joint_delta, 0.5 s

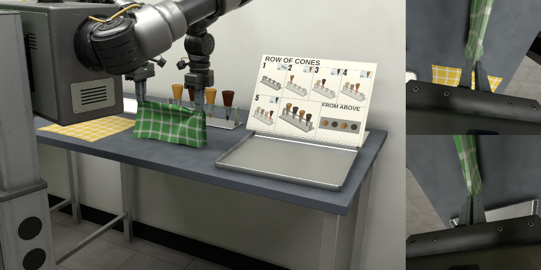R joints 112 11 -118 107 -62 14 81, 485 -93 988, 0 0 -100, 97 24 0, 3. L joints 110 20 -111 124 -68 8 116, 427 141 989, 0 -1 -100, -97 -24 0, 7. Torso joints 755. Base. Camera -501 -1083 1369, 67 67 -32, 70 -71 0

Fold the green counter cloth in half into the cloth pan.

R617559617681452595882499 L626491528446489661227501 B500500500
